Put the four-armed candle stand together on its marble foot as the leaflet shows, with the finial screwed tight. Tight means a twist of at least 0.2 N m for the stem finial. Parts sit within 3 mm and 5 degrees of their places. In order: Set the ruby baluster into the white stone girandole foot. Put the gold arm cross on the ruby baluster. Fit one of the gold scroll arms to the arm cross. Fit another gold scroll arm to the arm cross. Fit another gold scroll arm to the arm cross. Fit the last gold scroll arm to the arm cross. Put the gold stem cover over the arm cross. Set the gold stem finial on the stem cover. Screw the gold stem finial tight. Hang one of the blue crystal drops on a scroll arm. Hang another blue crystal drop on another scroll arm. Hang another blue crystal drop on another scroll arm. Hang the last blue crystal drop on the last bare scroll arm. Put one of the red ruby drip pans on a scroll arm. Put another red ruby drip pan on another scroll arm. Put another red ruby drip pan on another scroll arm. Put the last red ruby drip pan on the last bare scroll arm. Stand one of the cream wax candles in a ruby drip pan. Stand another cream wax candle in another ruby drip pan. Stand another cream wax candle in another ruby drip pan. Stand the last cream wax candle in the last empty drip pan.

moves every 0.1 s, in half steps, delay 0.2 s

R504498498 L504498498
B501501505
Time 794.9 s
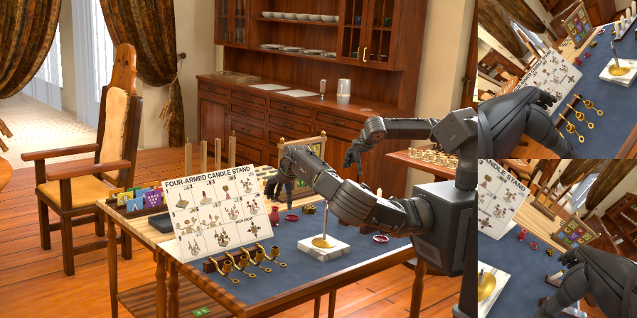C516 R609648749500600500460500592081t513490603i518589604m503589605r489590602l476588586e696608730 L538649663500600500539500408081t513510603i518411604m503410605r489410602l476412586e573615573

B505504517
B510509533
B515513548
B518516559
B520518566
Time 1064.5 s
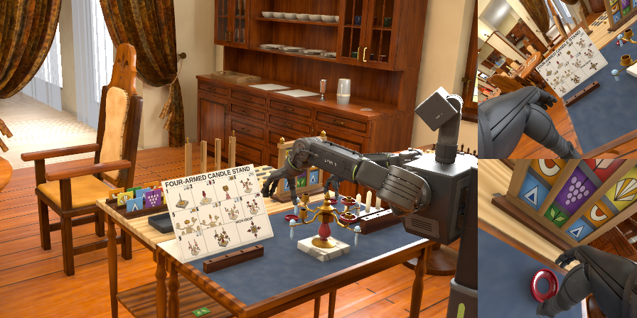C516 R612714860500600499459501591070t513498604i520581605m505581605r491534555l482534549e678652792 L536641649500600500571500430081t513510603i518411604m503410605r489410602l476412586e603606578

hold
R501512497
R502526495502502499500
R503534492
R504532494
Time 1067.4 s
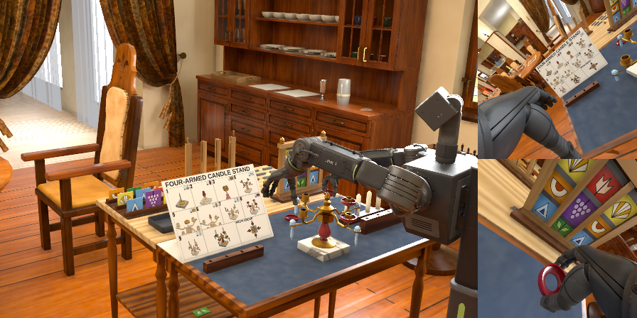C516 R608706850500600501452499588051t513507604i520571606m505571605r492534549l482533544e685646795 L536641649500600500571500430081t513510603i518411604m503410605r489410602l476412586e603606578

R448432381497474499500
R448434383498474501500e487468499 Le499500503
R450436382498474501500e481470497
R449440380500474500500m500492499r500501499l500501500e473468494
R451442378498474501500e468468492
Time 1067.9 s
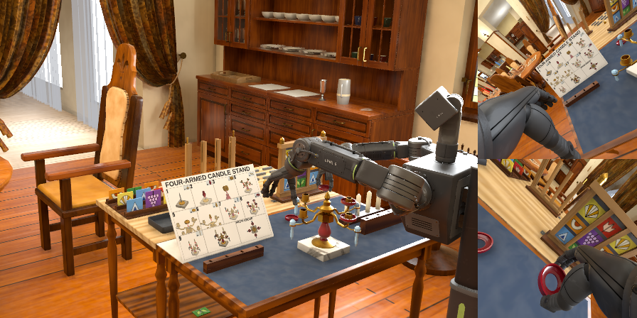C516 R597693827500600501437499578051t513507604i520571606m505571605r492535548l482534543e687639795 L536641649501600500571500430081t513510603i518411604m503410605r489410602l476412586e603606578

R451444378497474499500e460470489
R450444376497474499500
R449446374500474500500
R449450374500474500500
R453454372500474500500
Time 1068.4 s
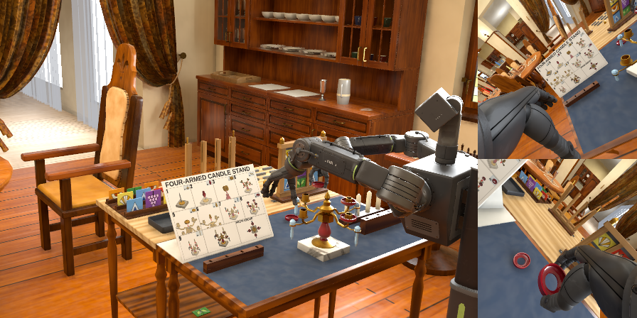C516 R586680800500600500423500564051t513507604i520571606m505571605r492536547l481535543e678632793 L536641649500600500571500430081t513510603i518411604m503410605r489410602l476412586e603606579

R454458371498474501500e440476474
R454462371498474501500e436476469
R453468374498474501500e435478465
R453476379500476500500
R459490396500478500500
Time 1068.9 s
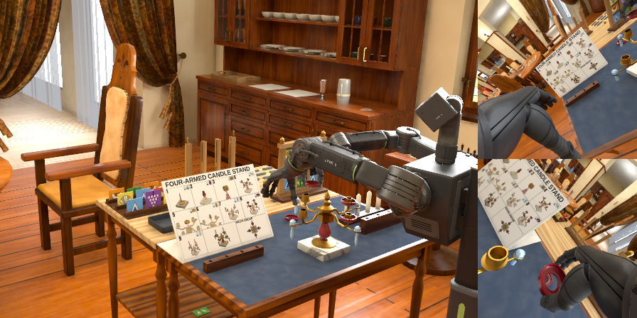C516 R576672777500600501414500551051t513507604i520571606m505571605r492536547l481535543e669628789 L536641649500600500571500430081t513510603i518411604m503410605r489410602l476412586e603606579

R470508421500482500500
R482516449498488501500
R493514475
hold
hold
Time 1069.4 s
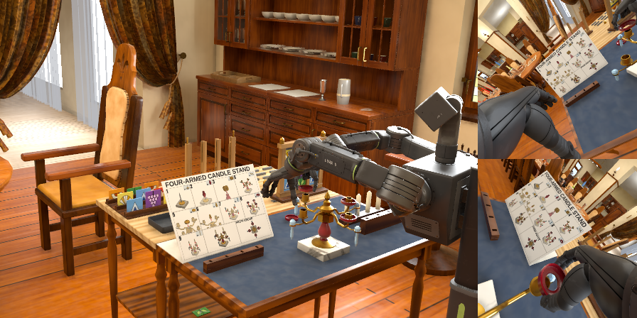C516 R568671757500600501408500538051t513507604i520571606m505571605r492536547l481535543e658627783 L536641649500600500571500430081t513510603i518411604m503410605r489410602l476412586e603606578

hold
hold
R505506502
R509514505499498503500
R509520505
R506524504
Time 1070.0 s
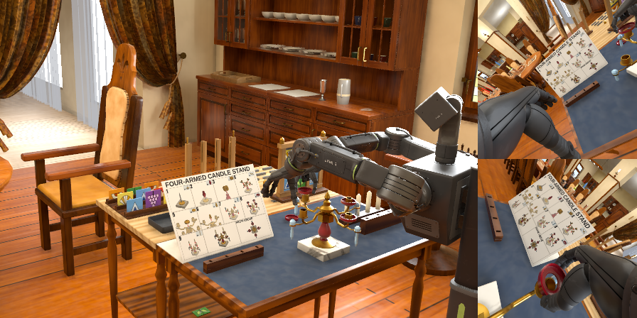C516 R568672756500600500407500537051t513507604i520571606m505571605r492536547l481535543e657628783 L536641649500600500571500430081t513510603i518411604m503410605r489410602l476412586e603606578

R503530501
R500532500
R499524498
hold
hold
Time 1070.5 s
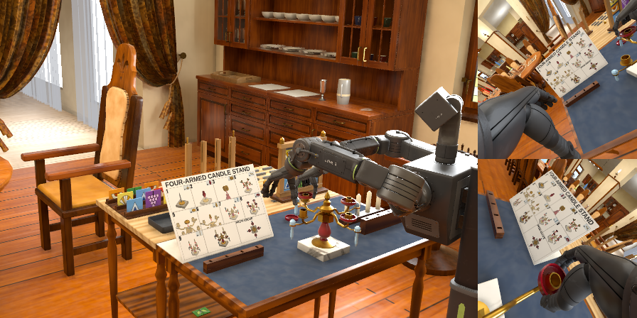C516 R568677756499600500407499536051t513507604i520571606m505571605r492536547l481535543e658631783 L536641649500600500571500430081t513510603i518411604m503410605r489410602l476412586e603606578

hold
hold
R504500500t501512499i499494499m500494499
Rt500504500i500498500m500498500
Rt500499500i500501500m500501500
